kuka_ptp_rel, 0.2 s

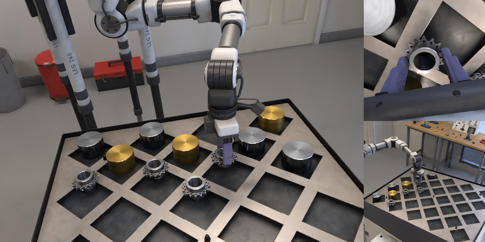R joints -56 94 91 102 89 81 68, 772 29 54, 11 -5 -99, 90 -41 12, 55. Torso joints 682. Base. Camera 1230 -342 676, -66 37 -65, 55 83 -8

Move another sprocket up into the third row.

PTP_REL {A1 -0.03, A2 0.02, A3 -0.02, A4 0.06, A5 -0.01, A6 0.00, A7 -0.02}
GRIP(64.1)
